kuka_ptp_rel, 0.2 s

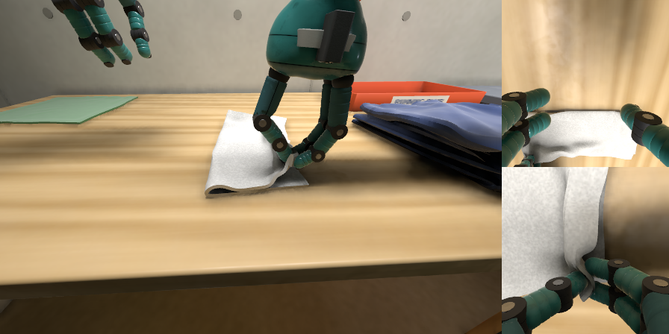R joints 101 52 -73 121 -94 82 -1, 396 -50 40, -1 9 -100, 5 -99 -9, 0, tips 0 -7 142, 12 7 145, -12 8 145. L joints 106 71 -65 109 100 -87 -117, 494 168 151, 6 -14 -99, 100 1 6, 60, tips 0 39 146, 12 -38 146, -12 -38 147. Torso joints 401. Base. Head 0 32. Camera 188 0 150, 85 0 -53, 0 -100 0

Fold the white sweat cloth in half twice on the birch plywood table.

R: PTP_REL {A1 -0.37, A2 0.48, A3 -0.07, A4 0.24, A5 -0.22, A6 -0.20, A7 -0.79}
L: GRIP(60.2)
